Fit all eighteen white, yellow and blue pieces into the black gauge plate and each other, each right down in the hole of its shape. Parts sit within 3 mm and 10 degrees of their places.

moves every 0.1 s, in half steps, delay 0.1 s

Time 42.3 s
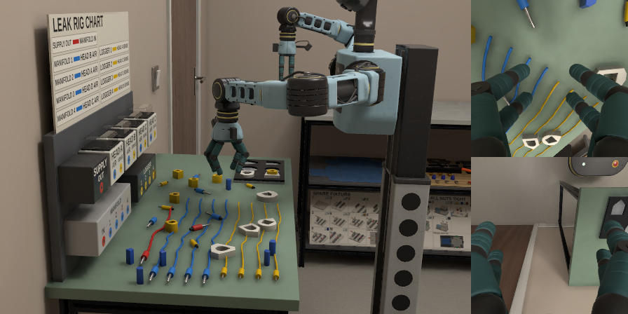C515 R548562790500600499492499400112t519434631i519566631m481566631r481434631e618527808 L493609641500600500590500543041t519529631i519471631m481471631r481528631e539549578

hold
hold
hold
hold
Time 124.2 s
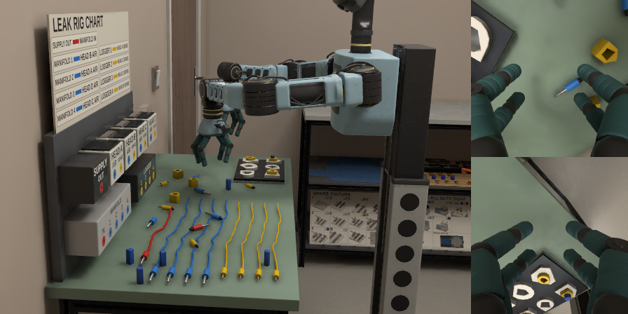C515 R495610762500600500577500564034t519475631i519525631m481525631r481475631e559561805 L481615688501600500420501440059t519537631i519462631m481462631r481538631e516555620

L431510438500372502500
L431516440500378502500
L440524447500406502500
L453530456500440502500
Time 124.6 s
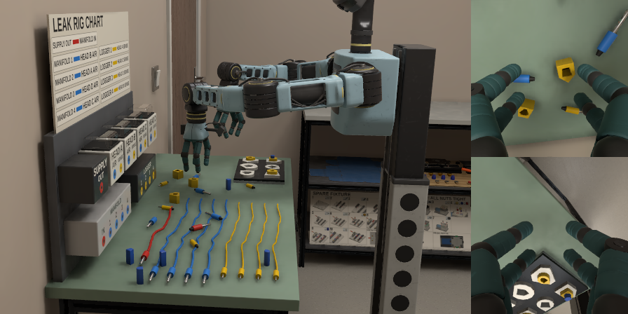C515 R495610762500600500577500564034t519475631i519525631m481525631r481475631e559561805 L469617678500600500479500402059t519537631i519462631m481462631r481538631e517556618

L472524472500470502500
hold
hold
hold
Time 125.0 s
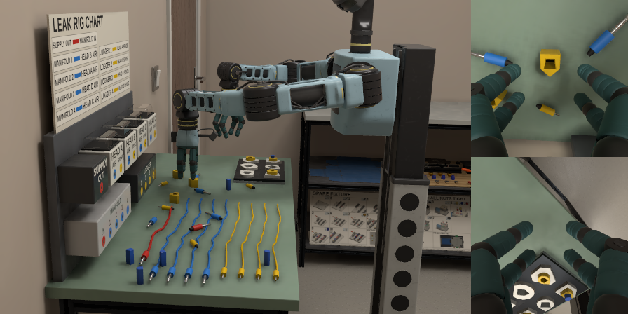C515 R495610762500600500577500564034t519475631i519525631m481525631r481475631e559561805 L464621673500600500498500400059t519537631i519462631m481462631r481538631e517558618

hold
hold
hold
L502498500
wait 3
L504510498500502500500t500494500i500506500m500506500r500494501
L504520498t500488500i500512500m500512500r500488501
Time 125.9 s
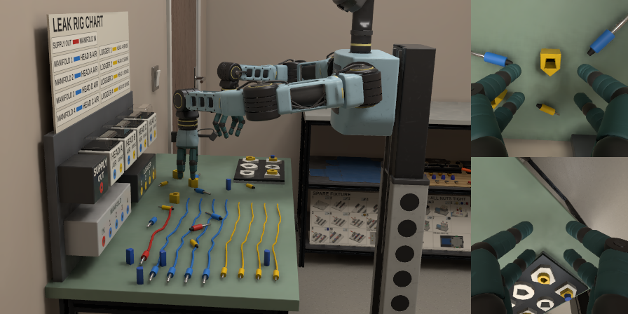C515 R495610762500600500577500564034t519475631i519525631m481525631r481475631e559561805 L464621674500600500498500400059t519537631i519462631m481462631r481538631e517558618

L504528498500504498500t500488499i500512500m500512500r500488500
L502526498t500487500i500512500m500512500r500488500
L502518498t500488500i500512500m500512500r500487500
Lt500495500r500491500
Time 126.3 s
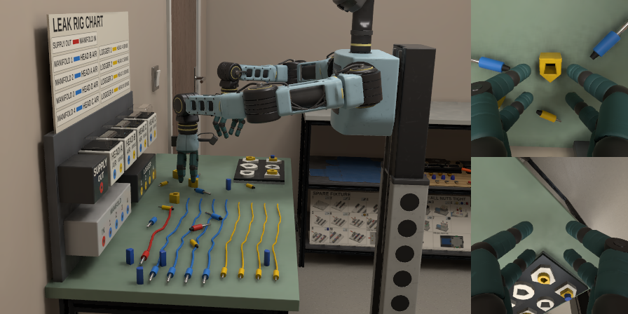C515 R495610762500600500577500564034t519475631i519525631m481525631r481475631e559561805 L464625674500600500496500400034t519524631i519474631m481474631r481526631e517559619

Lt500496498i500507498m500507498r500493498
Lt500491496i500514495m500513495r500487495
Lt500486495i500520492m500519492r500481492
L504494498t500486495i500520492r500484493
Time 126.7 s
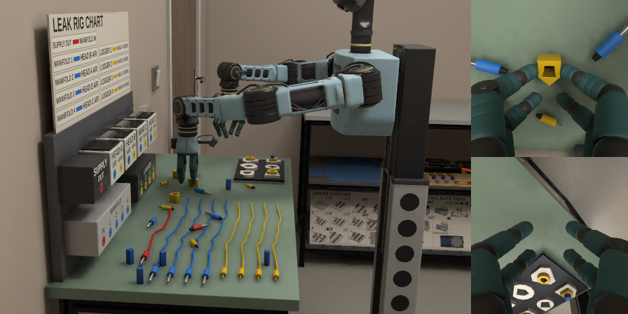C515 R495610762500600500577500564034t519475631i519525631m481525631r481475631e559561805 L464626674501600500496500400020t519517630i519481631m481485629r481514630e517560619

L510470503500502502500i500521492
L519444512500512502500
L538432527500544500500
L559434543500582500500
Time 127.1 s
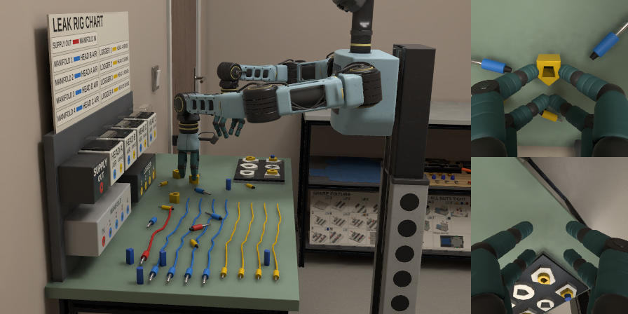C515 R495610762500600500577500564034t519475631i519525631m481525631r481475631e559561805 L465622674500600500494500400018t519516630i519482631m481494626r481506626e517558618

L572448554500610500500
L579464559500622498500
L583478561500628498500
L585488563500628498500
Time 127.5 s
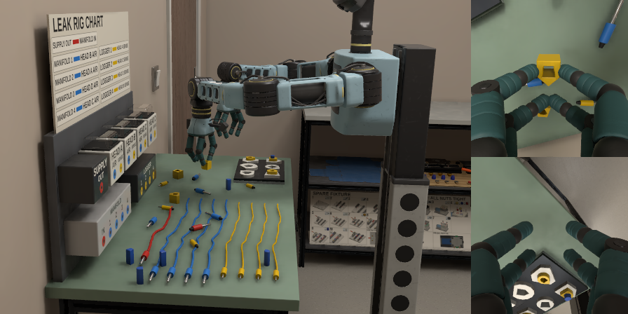C515 R495610762500600500577500564034t519475631i519525631m481525631r481475631e559561805 L475613683499600500444500417018t519516630i519482631m481494626r481506626e517554618

L585492563500628500500
L585496563500628500500
L585498563500628500500
L583500561500628498500
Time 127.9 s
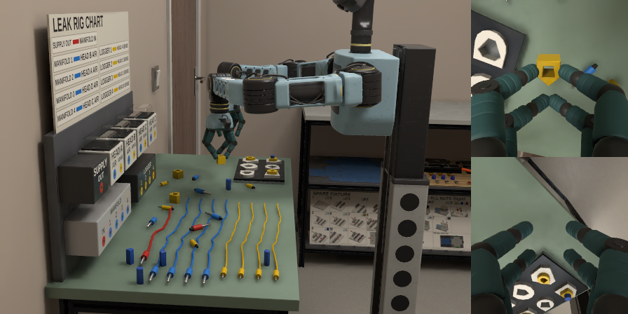C515 R495610762500600500577500564034t519475631i519525631m481525631r481475631e559561805 L489611694499600500403499477018t519516630i519482631m481494626r481506626e516554622

L583502561500628498500
L585506561500628498500
L585512563500626500500
L583518561502620500500
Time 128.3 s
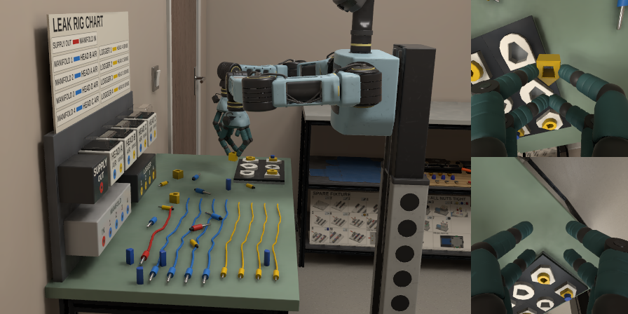C515 R495610762500600500577500564034t519475631i519525631m481525631r481475631e559561805 L503612705500600500413500549018t519516630i519482631m481494626r481506626e516554629

L570526552502592500500
L555530539502558500500
L534524523502528500500
hold
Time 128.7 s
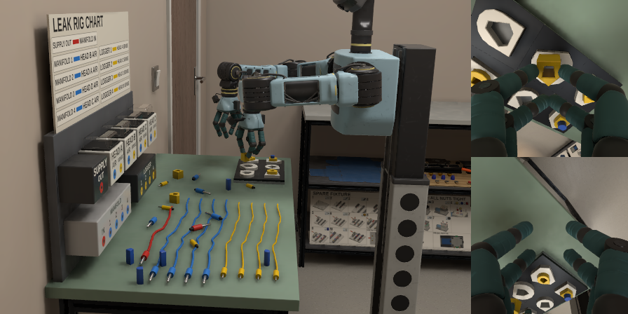C515 R495610762500600500577500564034t519475631i519525631m481525631r481475631e558561805 L514616714500600500453500589018t519516630i519482631m481494626r481506626e516555638

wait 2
L502498498
hold
L500500498498498500500
L500506498
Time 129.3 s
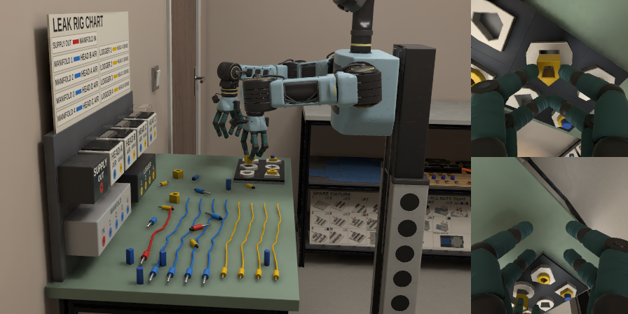C515 R495610762500600500577500564034t519475631i519525631m481525631r481475631e558561804 L517618716500600500458500591018t519516630i519482631m481494626r481506626e517556639

L498510500496496500500
L500512500
L500512498t500488496i500522491
L502512498500500500500
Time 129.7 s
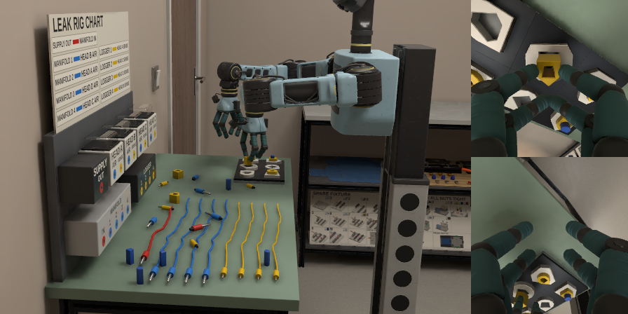C515 R495610762500600500577500564034t519475631i519525631m481525631r481475631e558561805 L516619716500600498456501590018t519516630i519482631m481494626r481506626e517557640

L502512496
L502512498
L502512498
L502514498
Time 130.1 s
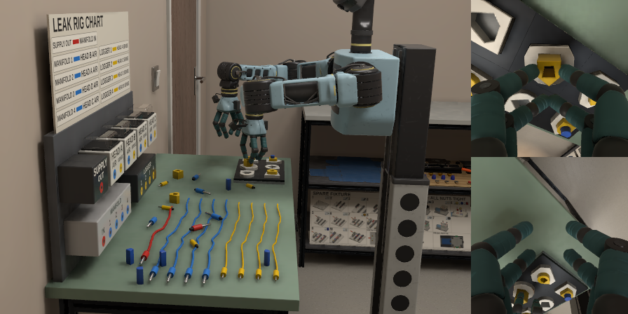C515 R495610762500600500577500564034t519475631i519525631m481525631r481475631e558561804 L516621716500600498456502590018t519517630i519482631m481494626r481506626e517558641

L502510498
hold
hold
hold
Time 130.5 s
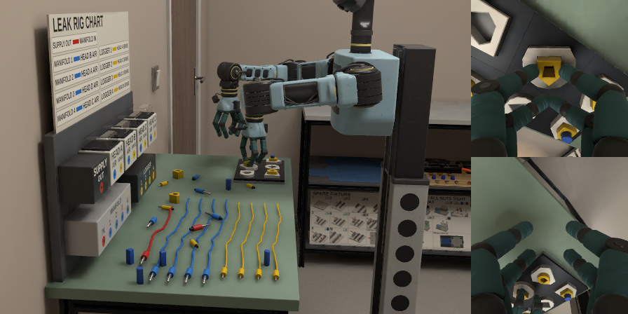C515 R495610762500600500577500564034t519475631i519525631m481525631r481475631e558561804 L516623716500600498456502590018t519517630i519482631m481494626r481506626e517559641

L502500498t500490497i500516494m500506498r500494498
L502502498t500497499i500506498m500502499r500498499
L502500498t500501500i500499500m500499500r500501500
L500494496t500503500i500497500m500497500r500503500
L491474485t500505500i500496500m500495500r500505500
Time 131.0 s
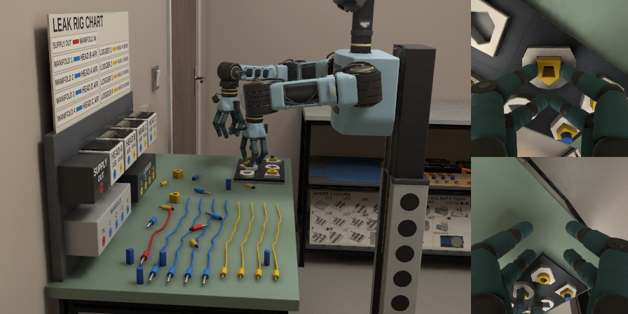C515 R495610762500600500577500564034t519475631i519525631m481525631r481475631e558561805 L516623716500600498456502590022t519518631i519480631m481493627r481507627e517559641

L479454468t500518500i500483500m500479503r500521503
L453448432500496502500t500521500i500480500m500471504r500529504
L430458396498494504500t500516500m500474503r500526503
L410472370498490506500r500517501
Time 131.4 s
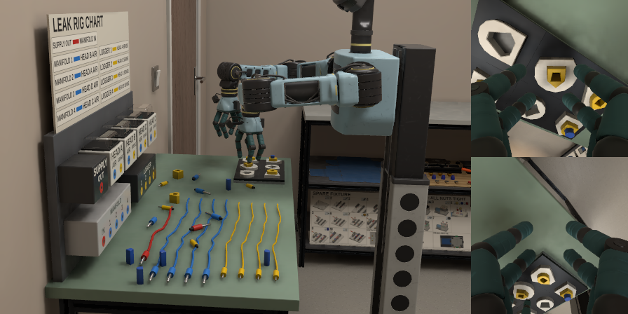C515 R495610762500600500577500564034t519475631i519525631m481525631r481475631e558561804 L511617709499600499455501589056t519537631i519465631m481471630r481528630e516556636

L403486358496490506500m500492500
L400494355495490508500e513478391
Re498498500 L400498353495490508500r500502500e522484399
L400498353495490508500e526488404
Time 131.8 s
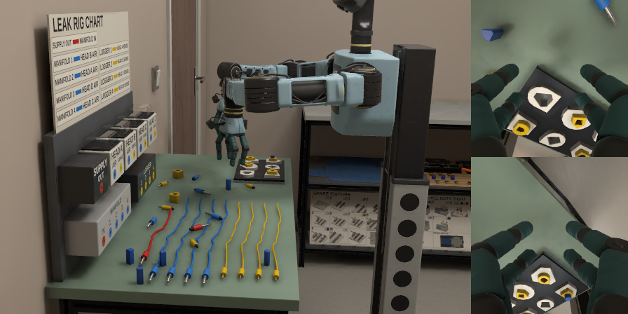C515 R495610761500600500577500564034t519475631i519525631m481525631r481475631e559561805 L495615686496600497451501587065t519541631i519459631m481460631r481540631e517552617

L400500353495490508500m500499500
L400504353495490508500
L402506355495490508500
L405514360495490508500
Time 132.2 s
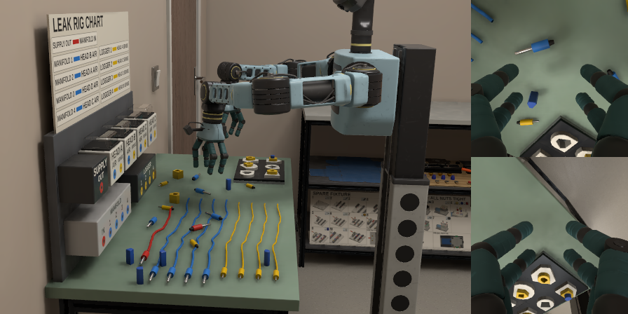C515 R495610761500600500577500564034t519475631i519525631m481525631r481475631e559560805 L478615662492600495446500584065t519541631i519459631m481460631r481540631e521551601

L414524372495490508500
L432534400
L454538430
L475530462498498504500
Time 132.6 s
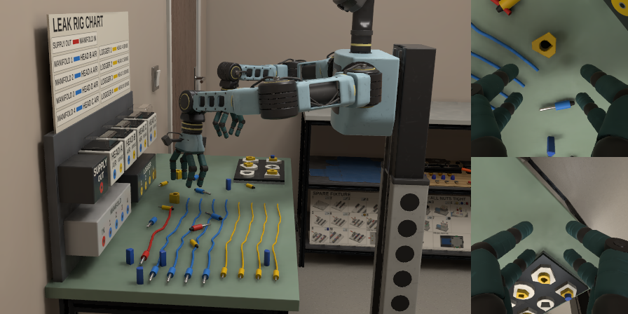C515 R495610761500600500577500564034t519475631i519525631m481525631r481475631e559560805 L464619642490599493442500581065t519541631i519459631m481460631r481540631e525552594

hold
hold
L502500498
hold
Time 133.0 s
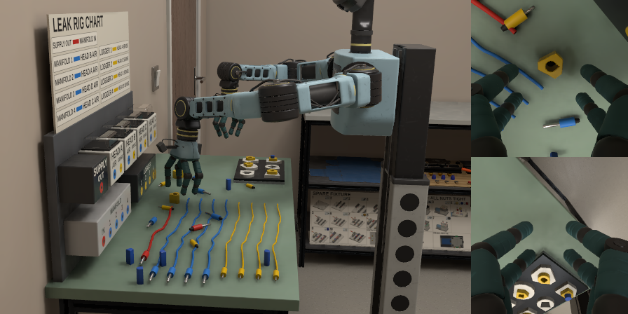C515 R495610761500600500577500564034t519475631i519525631m481525631r481475631e559560805 L462622639489599492441500581065t519541631i519459631m481460631r481540631e526554594

hold
L502510500t500488500i500512500m500512500r500488500
L502520500500502500500
L502526500t500488500i500512500m500512500r500488500
L502524500t500488500i500512500m500512500r500488500
